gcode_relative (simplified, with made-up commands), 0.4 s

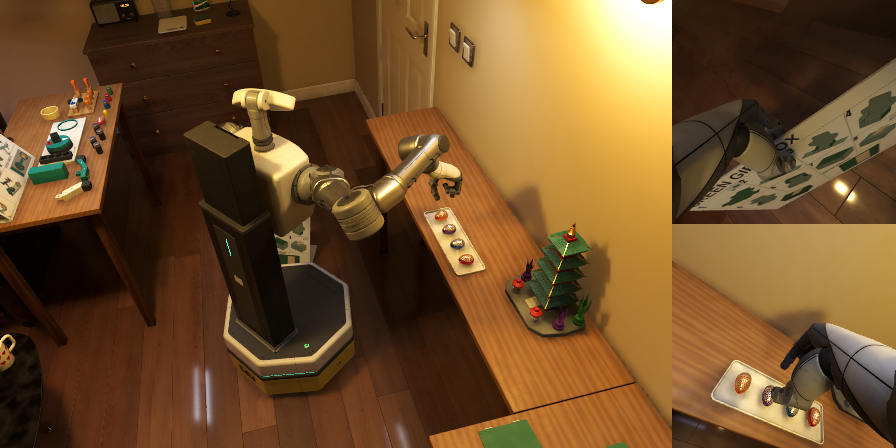R 327 -517 922, 0 0 -100, 77 -64 0, 18, tips 15 26 134, 17 75 135, 7 47 80, -11 44 71. L 355 502 233, -42 -26 -87, -74 -46 50, 9, tips 16 -36 134, 25 -60 136, 6 -62 136, -11 -63 131. Base. Camera -787 -1170 1995, 51 53 -68, 67 -74 -8

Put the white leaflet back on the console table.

T1 G91 G1 X0.0 Y0.0 Z0.0 A0.0 B0.0 C0.0 S18.1
T2 G91 G1 X-0.6 Y-0.3 Z2.0 A0.0 B0.0 C0.0 S0.0
T2 M100 (thumb) 0.6 -6.3 -0.2
T2 M100 (index) -0.6 0.7 -0.4
T2 M100 (middle) 0.0 4.7 0.1
T2 M100 (ring) 0.0 6.4 0.1
